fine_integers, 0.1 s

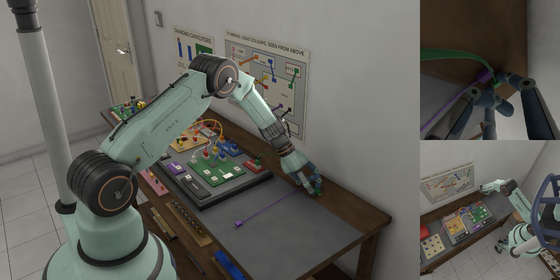R 633 -24 9, 24 -54 -81, 33 -74 59, 31, tips 0 29 102, 20 11 148, -16 9 145. Base. Camera -115 -676 758, 43 76 -49, 84 -53 -8
63255,-2413,869,24683,5221,1714,3051,0,2855,10224,1960,1141,14765,-1642,861,14529,0,0,0

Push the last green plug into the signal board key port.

63920,-2424,618,24875,3938,1229,3110,0,2857,10220,1351,692,14358,-2321,1316,14887,-10,-10,0
